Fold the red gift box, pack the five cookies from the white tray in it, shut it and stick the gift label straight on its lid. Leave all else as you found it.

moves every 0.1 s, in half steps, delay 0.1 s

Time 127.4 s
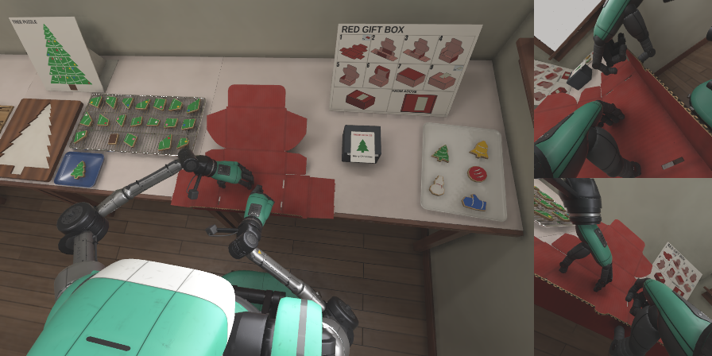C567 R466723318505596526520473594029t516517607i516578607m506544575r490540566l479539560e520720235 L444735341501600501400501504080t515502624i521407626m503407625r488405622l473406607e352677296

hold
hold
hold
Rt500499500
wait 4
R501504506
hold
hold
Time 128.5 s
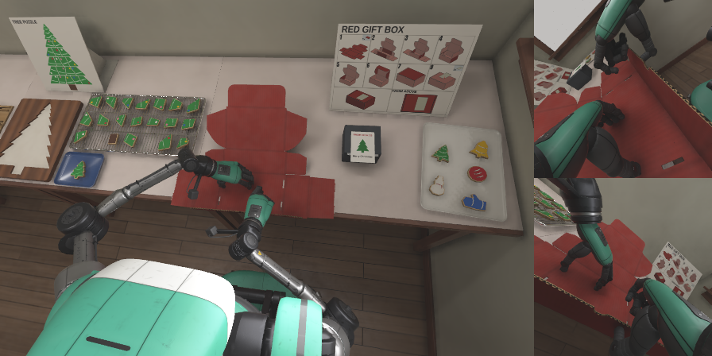C567 R467723318506596526520473594030t516516607i516578607m506544575r490540566l479539560e520720235 L444735341501600501400501504080t515502624i521407626m503407625r488405622l473406607e352677296

hold
Rt500500499 L496528499
L496526503
L497526509
Rt501500499 L500524514
L501522518
R501502506500500500500 L502522522
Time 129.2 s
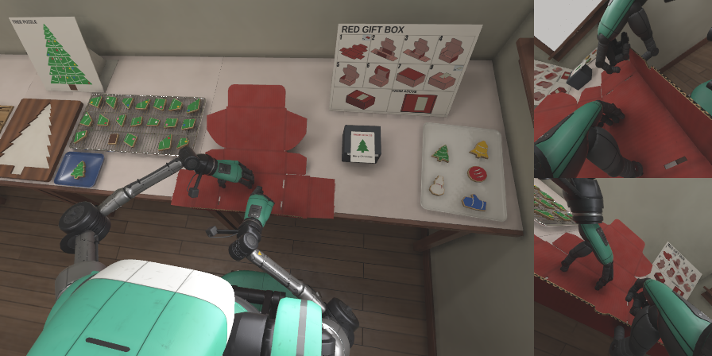C567 R467723318506596526520473594029t517517607i516578607m506544575r490540566l479539560e520720235 L444735343501600501400501504081t518503624i521406626m505407625r488405622l473406607e354677297

L501522520
Rt499499500 L499522516
L498522511
hold
hold
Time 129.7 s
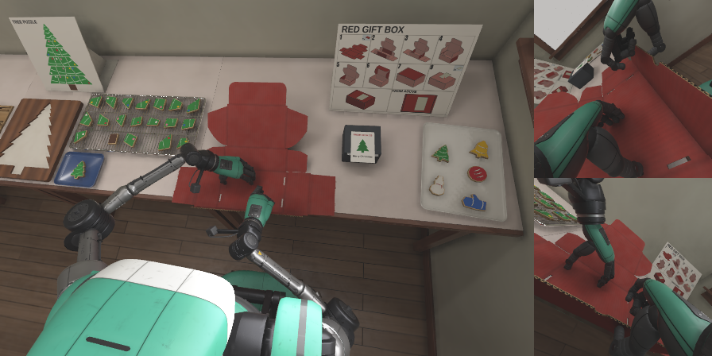C567 R467723319506596526520473594029t516516607i516578607m506544575r490540566l479539560e520720235 L445735346501600501400501504081t518504624i521406626m505407625r488405622l473406607e356678298

R499502508498498500500
R499500516496498501500
R499500527492500501500
R500500535490500502500
R501502538490500502500
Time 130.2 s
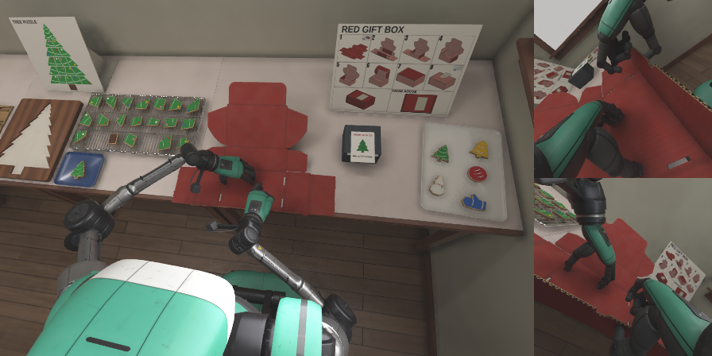C567 R466723322505597523519477595030t516516607i516578607m506544575r490540566l479539560e519720238 L445735346501600501400501504081t518504624i521406626m505407625r488405622l473406607e356678298

R503504538490500502500
R502508536490500502500e491494530
R504514536490500502500t501501500 L497522505
R504516534490500504500
R504518532492500503500
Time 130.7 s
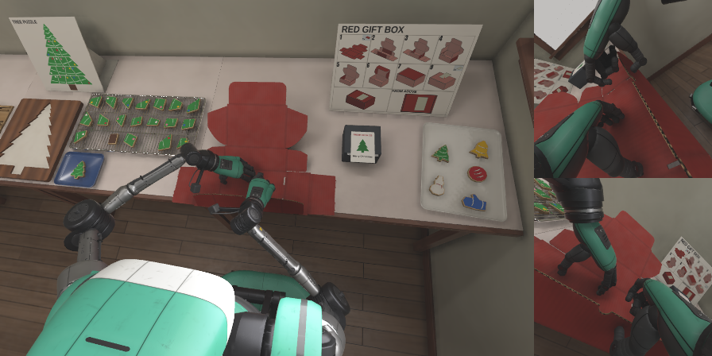C567 R467724330503599514520486597029t516516607i516578607m506544575r490540566l479539560e515719246 L445735346501600501400501504081t518504624i521406626m505407625r488405622l473406607e356678298

R506520532492500501500
R505524532492500501500
R505526528
R504526524
R503524518
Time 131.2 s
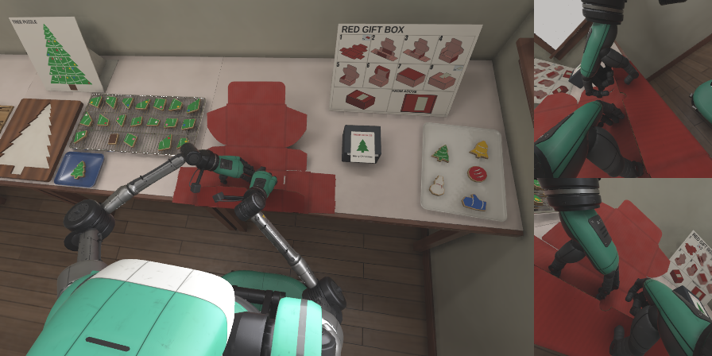C567 R468729337501600508520491598029t516517607i516578607m506544575r490540566l479539560e513718250 L445735346501600501400501504081t518503624i521406626m504407625r488405622l473406607e356678298

R504524513t501500500
R504524511 L496524503
L496526503
hold
hold
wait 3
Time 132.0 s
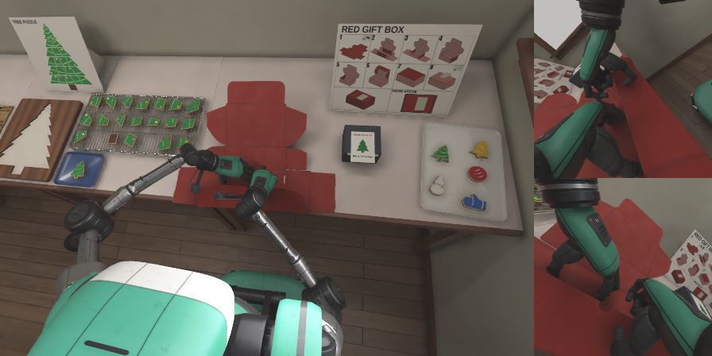C567 R468730338501600508519492598029t516516607i516578607m506544575r490540566l479539560e513718250 L445735346501600501400501504081t517503624i521406626m503407625r488405622l473406607e356678298

Rt502500500
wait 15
Rt502500500
hold
hold
hold
hold
hold
hold
hold
hold
hold
hold
hold
hold
hold
Rt503501500
hold
hold
hold
hold
hold
hold
hold
R501518508
R501512508
R501502504
R502494498504500497500
R503488491510500496500t502501500
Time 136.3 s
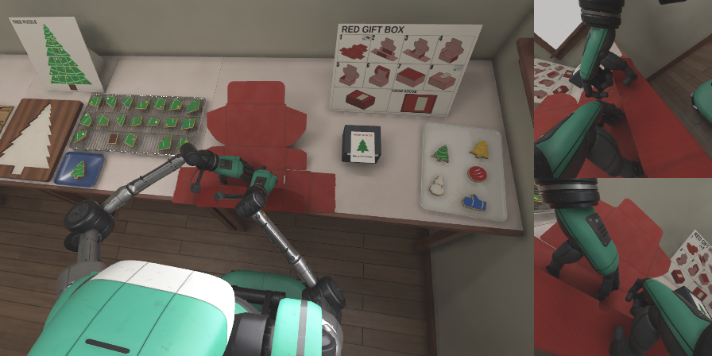C567 R468729337501600508519492598030t517516607i516578607m506544575r490540566l479539560e513718250 L445735346501600501400501504081t518503624i521406626m504407625r488405622l473406607e356678298

R504486485513498496500t500501500
R502488479512498498500 L496524501
R502490477510500498500
R500494476508500499500t498500500
R498498476508500499500
